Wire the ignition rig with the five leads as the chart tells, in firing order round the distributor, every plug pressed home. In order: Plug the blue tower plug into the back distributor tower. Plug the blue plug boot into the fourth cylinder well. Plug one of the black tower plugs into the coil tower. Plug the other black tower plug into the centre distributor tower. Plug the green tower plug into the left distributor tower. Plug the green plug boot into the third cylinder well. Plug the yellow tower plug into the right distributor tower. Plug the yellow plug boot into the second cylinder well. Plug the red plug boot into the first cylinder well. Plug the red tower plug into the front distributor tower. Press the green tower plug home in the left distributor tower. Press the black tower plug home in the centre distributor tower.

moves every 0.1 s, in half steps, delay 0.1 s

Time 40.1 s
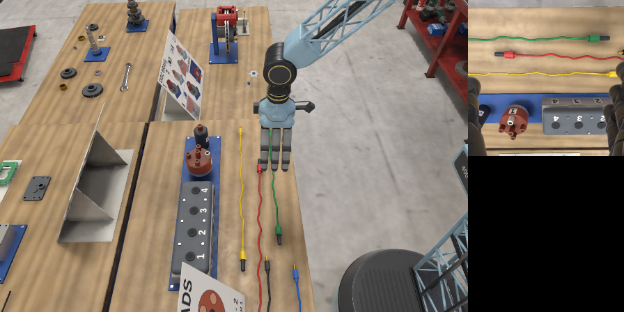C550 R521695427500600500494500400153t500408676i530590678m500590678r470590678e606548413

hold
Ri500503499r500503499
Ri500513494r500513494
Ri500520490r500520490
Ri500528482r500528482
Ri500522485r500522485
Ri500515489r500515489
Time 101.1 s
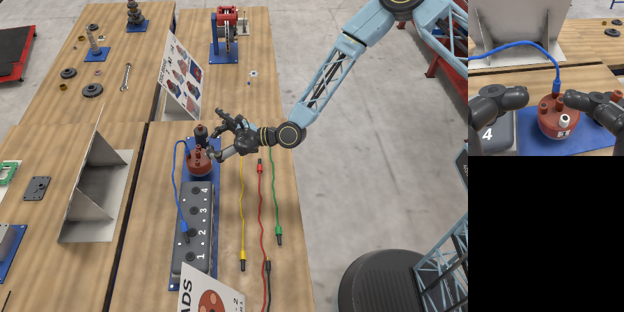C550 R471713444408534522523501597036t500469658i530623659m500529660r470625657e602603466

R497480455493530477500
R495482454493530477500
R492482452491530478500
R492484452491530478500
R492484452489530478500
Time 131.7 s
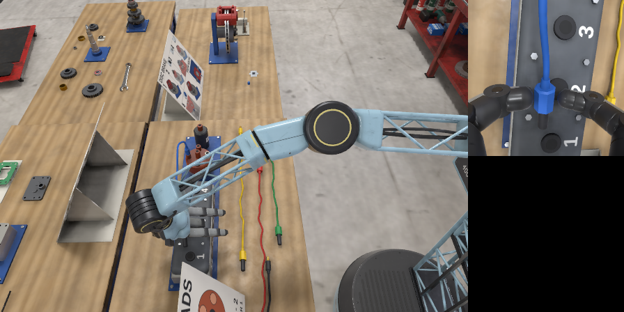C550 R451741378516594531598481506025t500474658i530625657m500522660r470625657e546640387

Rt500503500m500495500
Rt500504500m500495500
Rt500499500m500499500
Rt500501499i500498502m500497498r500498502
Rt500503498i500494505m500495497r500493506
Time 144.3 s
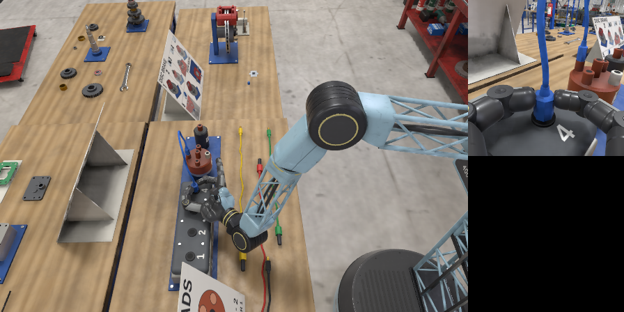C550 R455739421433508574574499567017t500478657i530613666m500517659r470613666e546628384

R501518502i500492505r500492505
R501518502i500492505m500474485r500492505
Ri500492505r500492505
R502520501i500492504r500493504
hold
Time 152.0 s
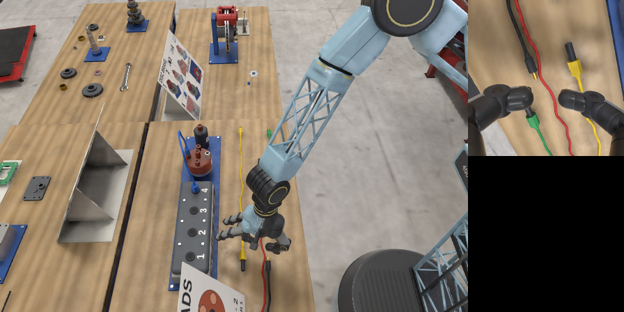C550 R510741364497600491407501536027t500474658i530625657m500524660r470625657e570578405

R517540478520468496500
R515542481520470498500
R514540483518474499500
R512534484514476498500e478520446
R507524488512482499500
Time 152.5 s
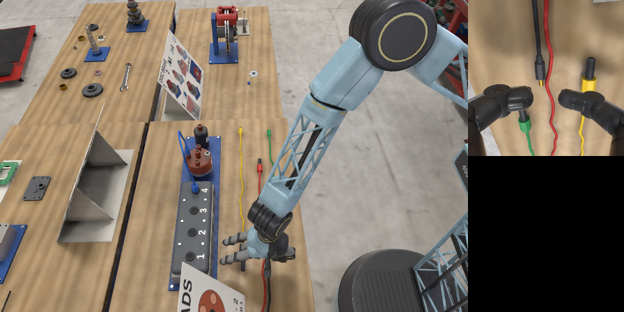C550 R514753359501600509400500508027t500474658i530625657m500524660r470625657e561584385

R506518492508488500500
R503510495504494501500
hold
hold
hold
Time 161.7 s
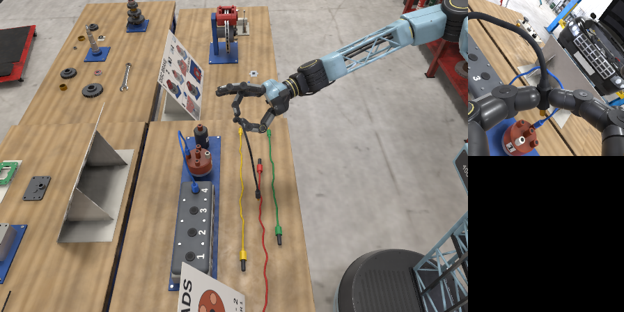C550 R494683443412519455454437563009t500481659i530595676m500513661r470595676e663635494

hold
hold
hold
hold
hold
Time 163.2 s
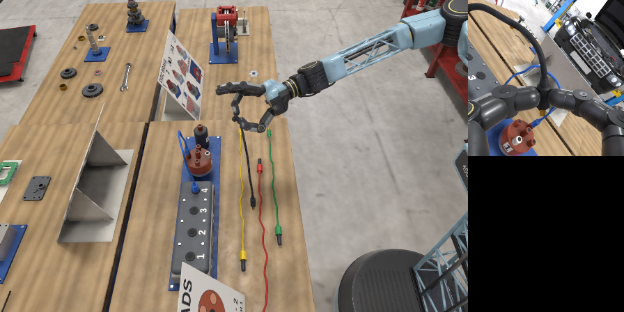C550 R493683443412518457456437564009t500481659i530595676m500513661r470595676e664639495

hold
hold
hold
hold
hold
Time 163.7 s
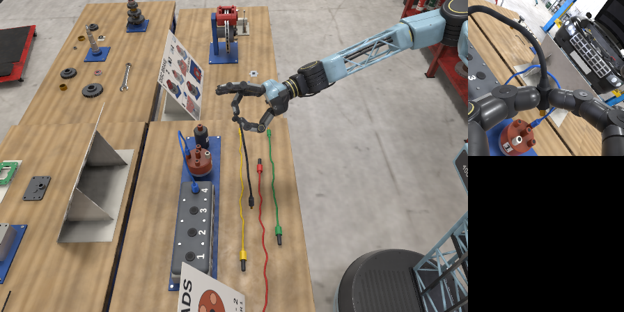C550 R493683443412518457456437564009t500481659i530595676m500513661r470595676e664639495

hold
hold
hold
hold
hold
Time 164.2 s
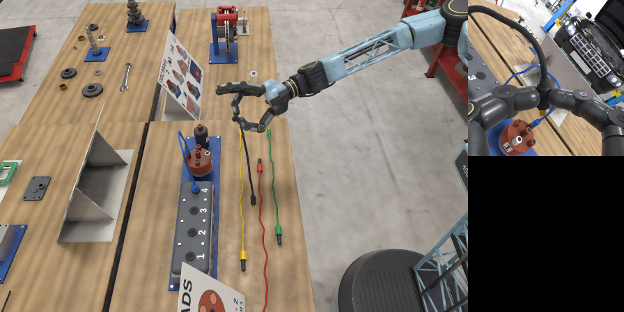C550 R493683443412518457456437564009t500481659i530595676m500513661r470595676e664639495

Rt500517489m500477486r500499501
hold
hold
hold
hold
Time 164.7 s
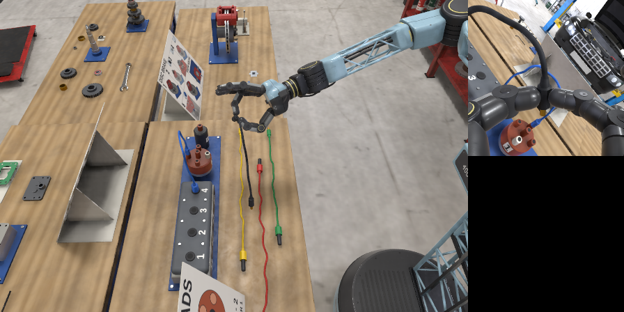C550 R493683443412518457456437564008t500482659i530595676m500513661r470595676e664639495

hold
hold
hold
hold
hold
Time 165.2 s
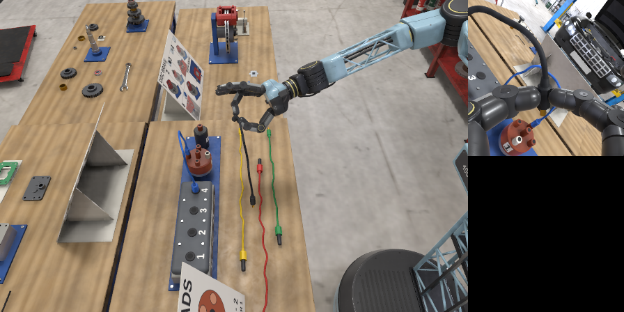C550 R493683443412518457456437564008t500482659i530595676m500513662r470594676e664639495

Rt500516489m500476484
hold
hold
hold
hold
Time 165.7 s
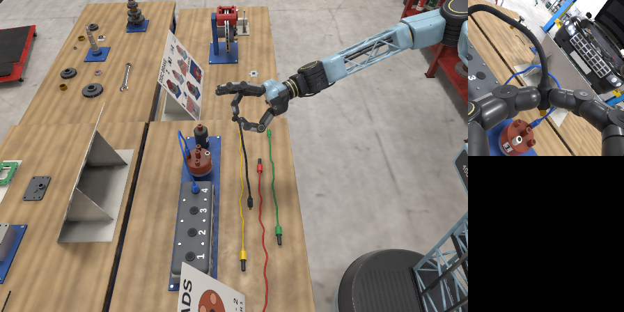C550 R493683443412518457456437564008t500482659i530595676m500513661r470594676e664639495

hold
hold
hold
hold
hold
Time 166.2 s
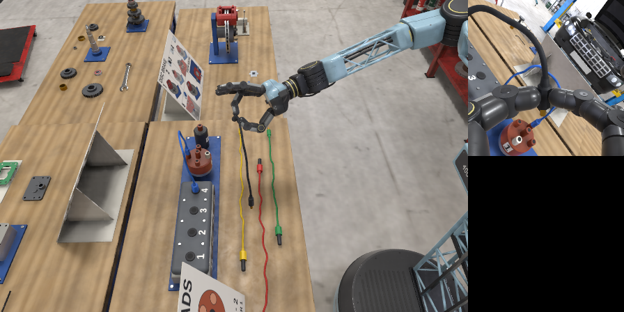C550 R493683443412518457456437564008t500482659i530595676m500513661r470594676e664639495

hold
hold
hold
hold
hold
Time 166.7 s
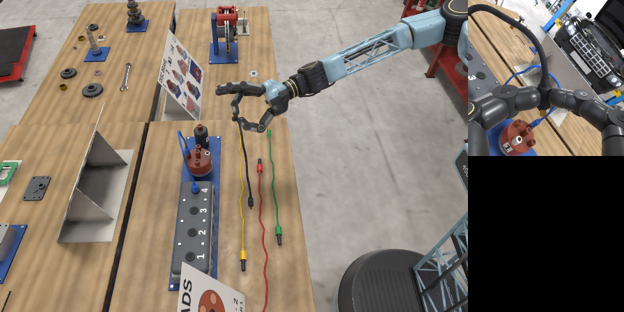C550 R493683443412518457456437564008t500482659i530595676m500513661r470594676e664639495

hold
hold
hold
hold
hold
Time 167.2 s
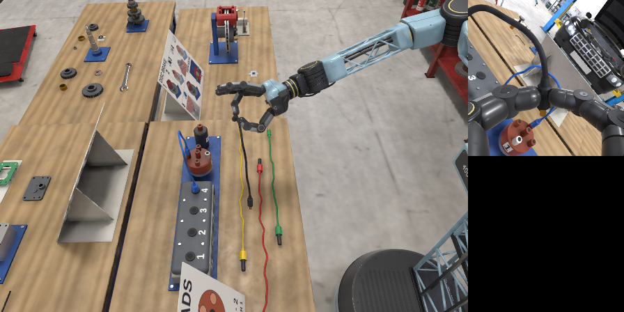C550 R493683443412518457456437564008t500482659i530595676m500513661r470594676e664639495

hold
hold
hold
hold
hold
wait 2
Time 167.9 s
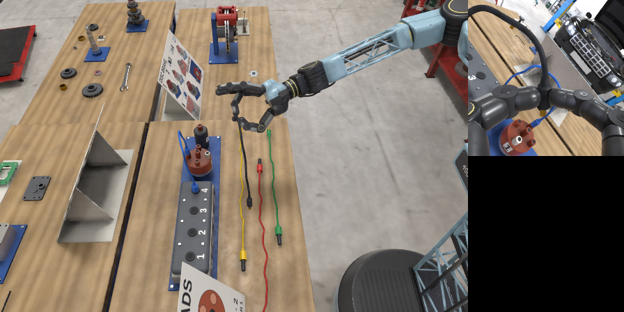C550 R493683443412518457456437564008t500482659i530595676m500513661r470594676e664639495

hold
hold
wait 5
Rt500515490m500476483
hold
hold
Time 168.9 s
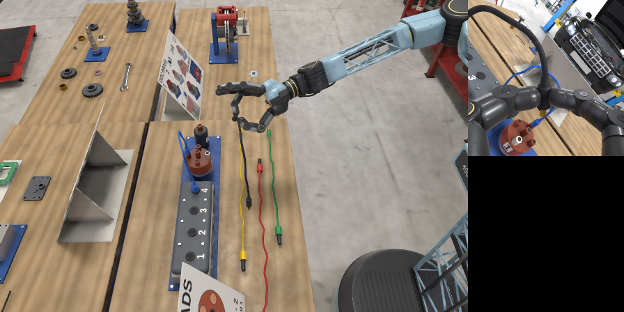C550 R493683443412518457456437564008t500482659i530595676m500513661r470594676e664639495

Re496492499
hold
Re498484499
R499502502498500501500
R495502510496502501500
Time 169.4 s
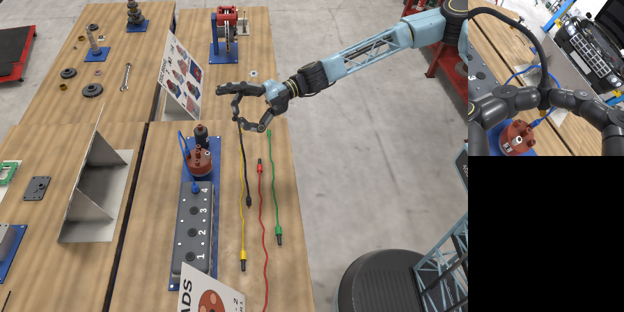C550 R493683443412518457456437564008t500482659i530595676m500513661r470594676e663637494

R489504520491504505500
R484508532487506506500
R480512539483508507500e496560501
R474514547482510510500
R472518552478512511500
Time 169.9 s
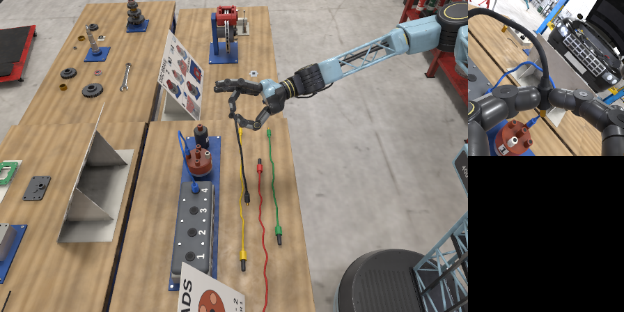C550 R490685450409511459461441571008t500482659i530595676m500513661r470594677e663645495

R471522557478514511500
R471528557478516511500
R468530555478516511500
R466532556478516509500
R466536556477516507500
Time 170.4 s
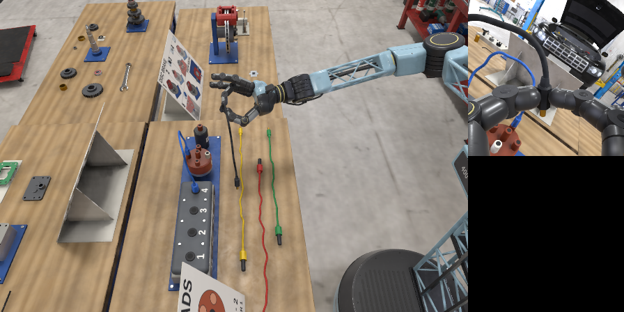C550 R482690464405496469474453584008t500482659i530595676m500513661r470594677e661670493

R466540554477516507500
R465544550478514504500e471570471
R464546548478512502500e463538480
R464546548477508499500
R463552544478506496500
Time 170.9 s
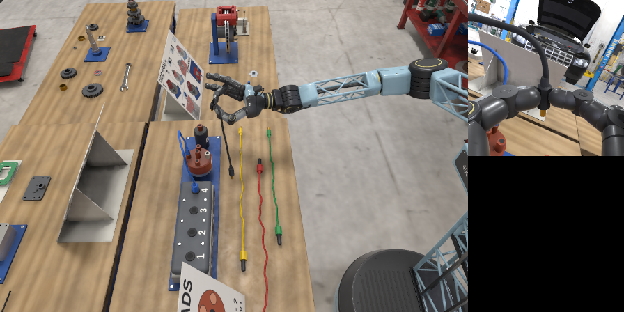C550 R473700478403487481486470594008t500482659i530595676m500513661r470594677e654686487

R461550543479504492500
R461556537481504487500
R462558534483504484500
R467558529482504482500
R472550525485504484500
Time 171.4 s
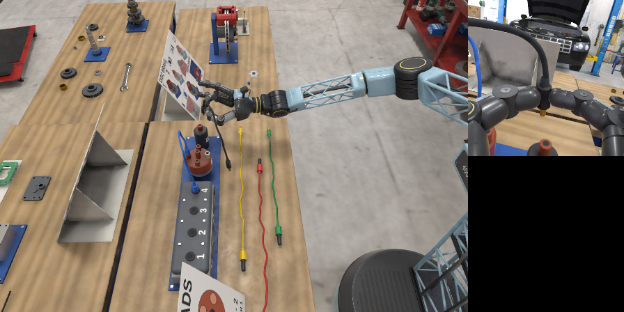C550 R463715489401492486487488598008t500482659i530595676m500513661r470594677e641684485

R478540519489504484500
R485530513492502486500
R490520507495502489500
R494508502
hold
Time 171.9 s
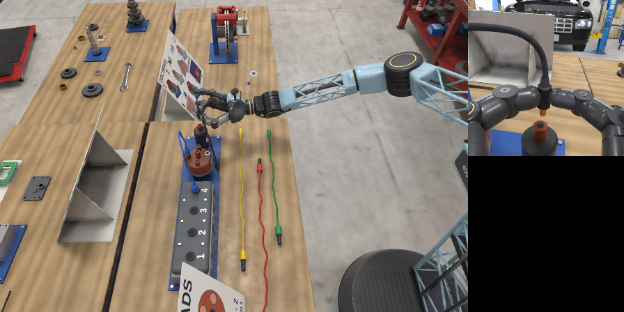C550 R458725493401503488488500599008t500482659i530595676m500513661r470594677e633679484

hold
hold
hold
hold
Rm500475482
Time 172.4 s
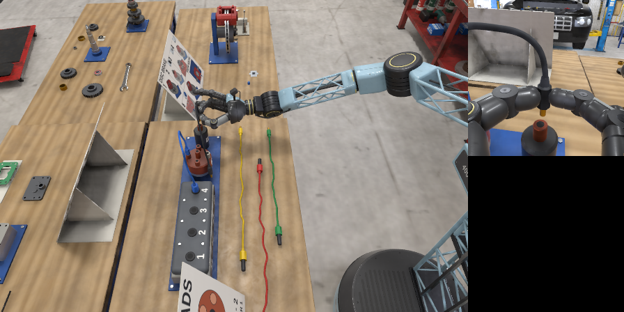C550 R458725493401504489489500599008t500482659i530595676m500513661r470594677e632679484

hold
R500500500
R499506498500500506500
R498514494501500510500
R498520494
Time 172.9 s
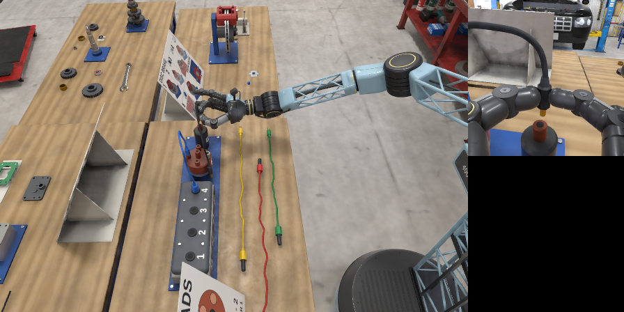C550 R458725493401502489489500599008t500482659i530595676m500513661r470594677e632680484

R498516499
R501510502
R500510500
hold
hold
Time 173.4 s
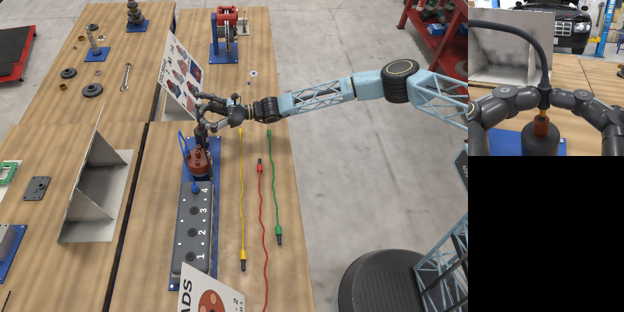C550 R457729493401499489489499599008t500482659i530595676m500513661r470594677e631685482

hold
hold
hold
R500502500
R499504498
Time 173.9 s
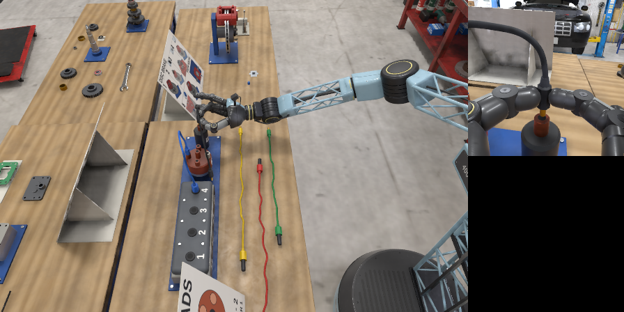C550 R457729493401499489489499599008t500482659i530595676m500513661r470594677e631685482

R499506498
R499506498
R502508499
R501510498
R501512498
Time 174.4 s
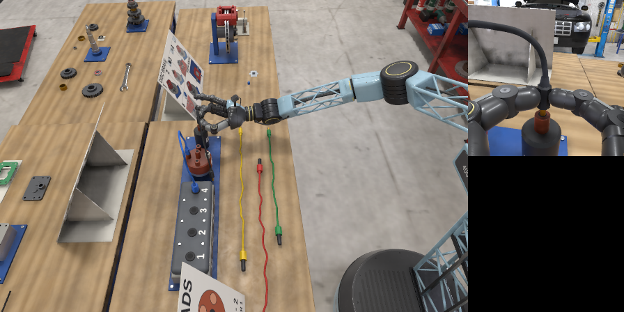C550 R457731492401499489489499599008t500482659i530595676m500513661r470594677e631686482

R499510498
R499512498
R499512498
R500510500
R500512500500500500500
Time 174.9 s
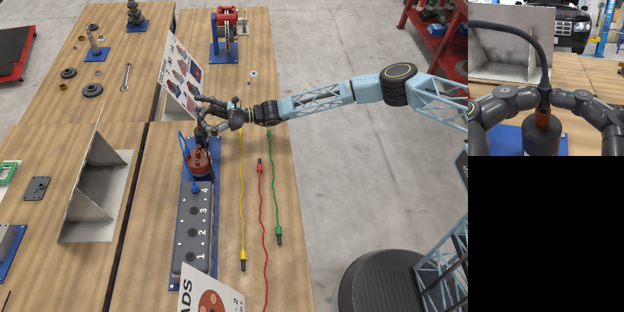C550 R457733492401499489489499599009t500482659i530595676m500513661r470594677e631687481

hold
R500512500
hold
hold
Rt500517489m500472479
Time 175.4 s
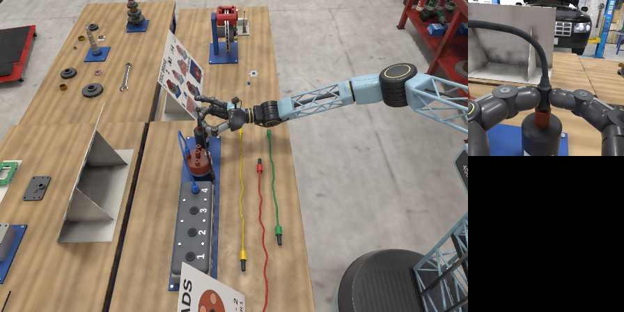C550 R457733492401498489489499599009t500482659i530595676m500513661r470594677e630688481

R498512499m500472478
hold
R495514497t500518489m500471478
R495516497
hold
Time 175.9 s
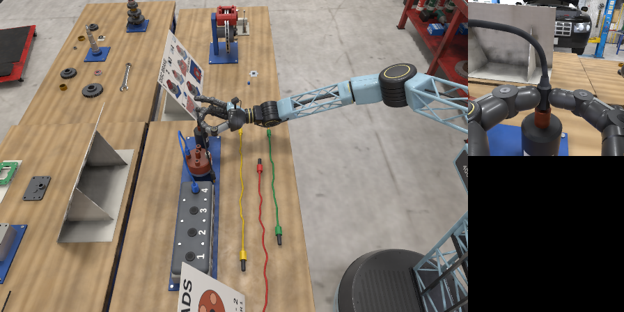C550 R457734492401498489489499599008t500481660i530595676m500513661r470594677e629688481

R498514499
hold
hold
Rt500519487m500473480
hold
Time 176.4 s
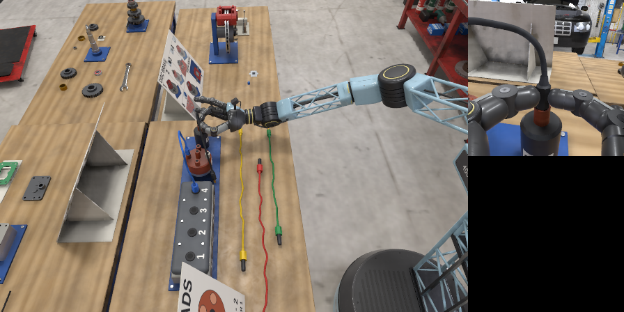C550 R457734493401499489489499599008t500481660i530595676m500512660r470594677e629688480

hold
R497508497t500510494m500485491
R497504497t500500501m500499500
R497502497t500499500m500501500
R497498497t500499500
R497496497t500498500m500501500
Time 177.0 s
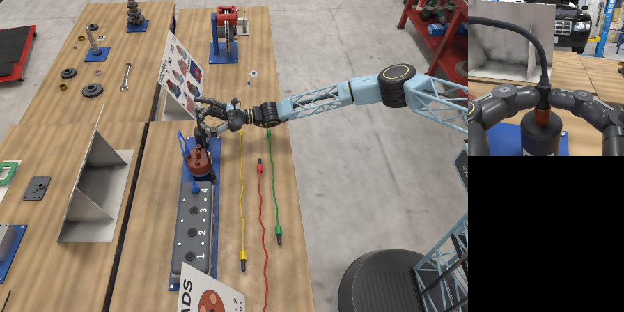C550 R457735492401499489489499599009t500481660i530595676m500513660r470594677e629688480

R497494497t500498500m500501500
R493494496t500494500i500502499m500505500r500502499
R488492495t500494499i500514492m500510500r500516492
R487494498t500496498i500520489m500510500r500517491
R489496499t500499498i500518489r500516490
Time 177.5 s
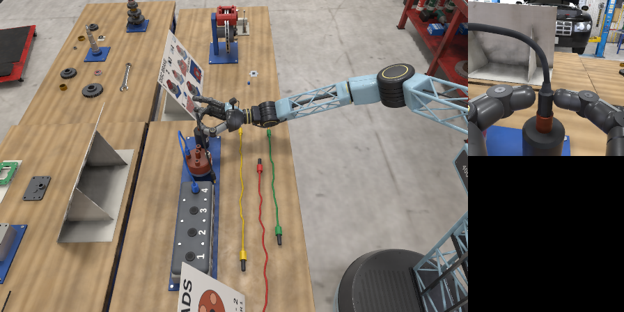C550 R455733491401499489489499599022t500475660i530602672m500520660r470603673e628688480

Ri500513491m500501500r500513491
Ri500511492m500498500r500513490
Rt500501500r500510492
Ri500505496r500505495
Rt500502500i500502498m500499500
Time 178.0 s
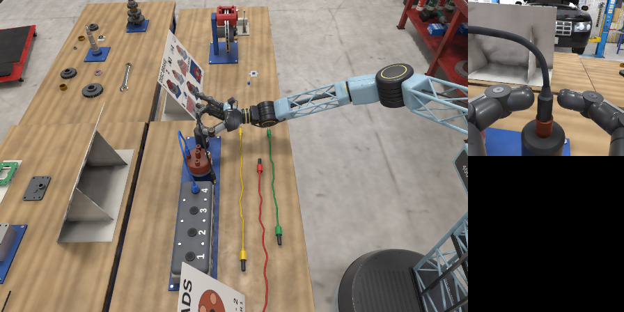C550 R454733492401499489489499599024t500475658i530623658m500522660r470621660e627687480

Rt500505500m500495500
Rr500505496
Rt500504500m500495500
Rt500500499m500495500
Rt500499500m500499500
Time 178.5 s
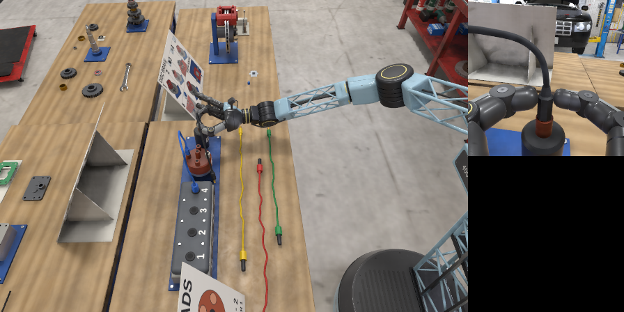C550 R454733491401499489489499599015t500479658i530622659m500518660r470622659e627687480

Rt500505497i500501499m500490495r500500499
Rt500512493i500497502m500481488r500496503
Rt500517490i500494505m500475483r500493506
Ri500492506r500493505
Rt500516492i500494504m500475485r500495504
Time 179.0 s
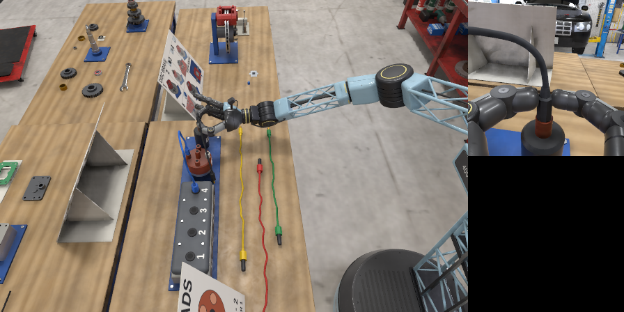C550 R454733492401499489489499599011t500481656i530615665m500515659r470615665e627687480

Ri500496503r500495503
Ri500499501r500493504
R500502500m500475484r500495503
R500504500r500493504
R500506500r500493504
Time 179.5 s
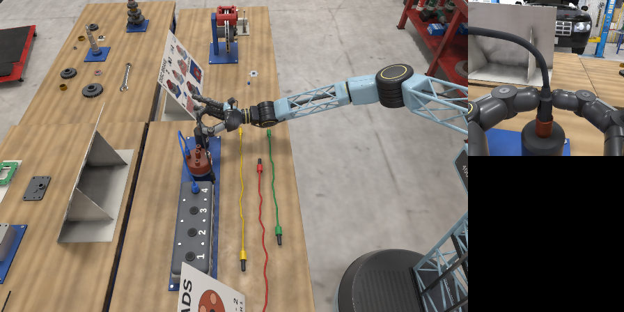C550 R454733491401499489489499599011t500481657i530608670m500515659r470607671e627687480

R501508502
R502512501i500499500r500495502
R502514499
R500514500i500499500r500497501
R500516500i500495503r500496502
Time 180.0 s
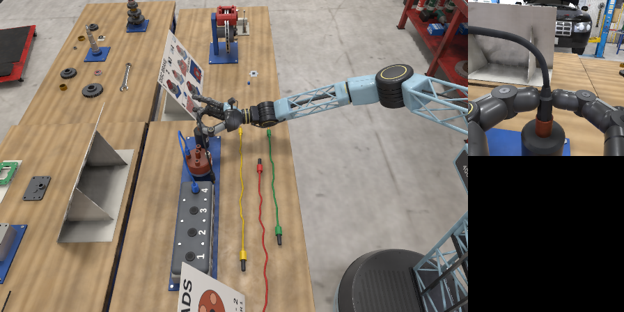C550 R454733492401499489489499599011t500482657i530607671m500515659r470598675e627687480

Ri500493504
R502518499
hold
hold
Rt500515491i500498501
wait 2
R500512500
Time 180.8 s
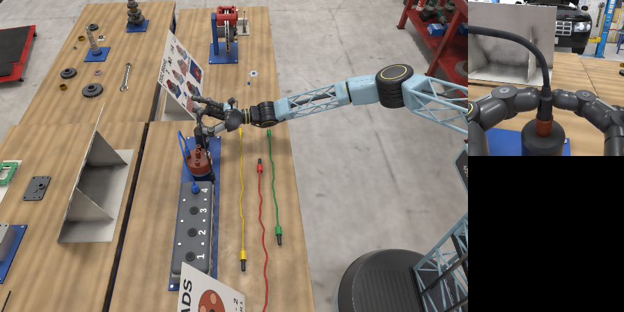C550 R454733491401499489489499599011t500482657i530599675m500515659r470594677e627687480

R500508500
R500504500
R500498500
R500496500
R502494499
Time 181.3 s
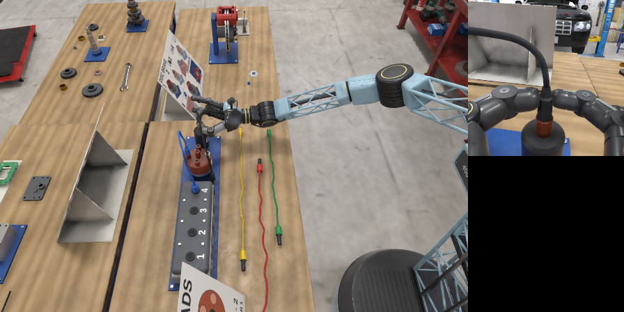C550 R454733492401499489489499599010t500482656i530599675m500515659r470594677e627687480

hold
hold
R500494500
hold
hold
